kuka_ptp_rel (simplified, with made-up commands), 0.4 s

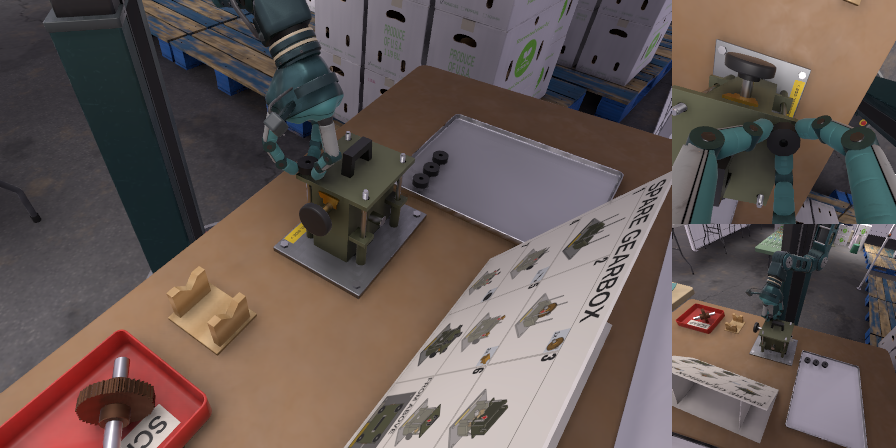R joints 76 2 105 12 -68 162, 187 -358 161, 0 0 -100, -51 86 0, 25, tips 0 -21 152, 18 11 151, -17 10 152. Torso joints 817. Base. Camera 120 -893 571, 14 69 -70, 98 -19 1

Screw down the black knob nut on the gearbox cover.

PTP_REL {A1 -0.34, A2 0.09, A3 -0.06, A4 -1.55, A5 0.19, A6 2.51}
GRIP(9.8)
SET_thumb({thumb_x 0.0, thumb_y -9.5, thumb_z 5.9})
SET_index({index_x 11.8, index_y 7.9, index_z 8.9})
SET_middle({middle_x -11.9, middle_y 7.9, middle_z 8.9})
